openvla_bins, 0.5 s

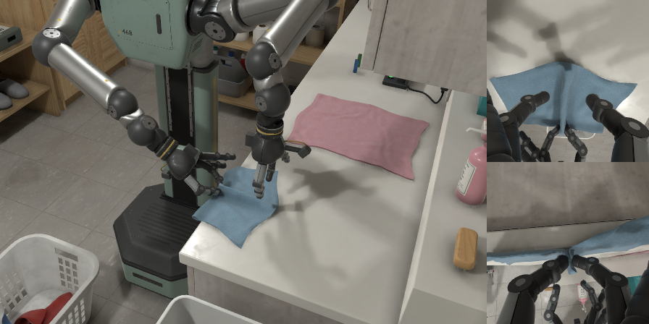R -66 68 1265, 76 62 19, 32 -61 72, 1, tips 0 -7 143, 23 103 129, 0 11 145, -23 103 129. L 51 52 1197, -4 80 60, -36 55 -76, 48, tips 0 33 145, 23 -102 130, 0 -32 146, -23 -103 129. Camera 1759, 3 -78 -62

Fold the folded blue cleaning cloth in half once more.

128 128 128 128 128 128 0 128 128 128 128 128 128 128 128 128 128 128 128 119 155 154 128 129 129 63 128 122 127 128 128 128 128 135 127 128 129 129
